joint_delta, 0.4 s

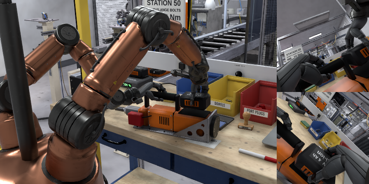R joints -4 36 -17 92 38 19 -51, 609 -199 162, 3 18 -98, 99 16 6, 70, tips 13 -2 105, 17 82 106, 3 79 105, -11 79 102. L joints 0 57 19 115 -5 -72 -10, 580 -57 154, 67 -48 -57, -69 -11 -71, 23, tips 13 -23 104, 17 -59 105, 3 -58 105, -10 -55 102. Torso joints 180. Camera -472 -811 619, 72 61 -33, 63 -77 -4

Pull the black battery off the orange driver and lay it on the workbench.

R460484459486474535545485t501533500i500483502m500487499r500494500 L500498501503502499500485t503470487i500519494m501509497r501505498
